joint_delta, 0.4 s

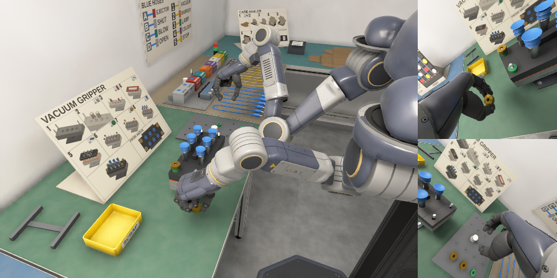R joints -21 50 45 111 -14 -115 -43, 490 -248 993, 1 0 -100, 98 21 1, 32, tips 15 23 124, 24 70 125, 7 70 126, -10 40 66, -21 39 60. L joints -82 45 90 126 -37 -81 -20, 414 177 893, 0 0 -100, -97 -23 0, 18, tips 15 -28 124, 23 -60 125, 6 -62 125, -10 -43 56, -22 -42 51. Torso joints 556. Base. Camera 210 572 1411, 32 -75 -57, -92 -40 0

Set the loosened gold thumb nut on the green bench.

R500500500500500500500499t499501500i500500500m500500500r500500500l500500500 L448413627483689514391485t500488497i499504499m499508497r500500500l500500500 B500500500
